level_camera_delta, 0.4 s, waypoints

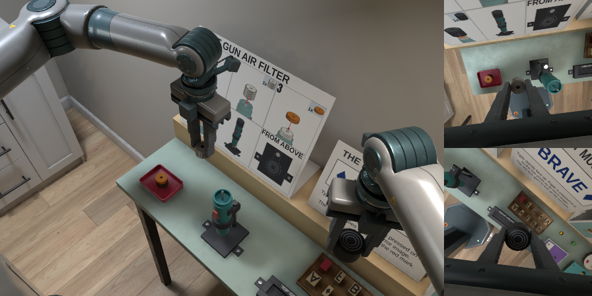R 231 639 309, 0 100 0, 98 0 -22, 51. L -46 657 563, -1 100 1, 73 1 -68, 33. Camera 923, 0 76 65, 100 0 0

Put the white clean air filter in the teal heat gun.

R500500500500500500490 L547499409500500500492
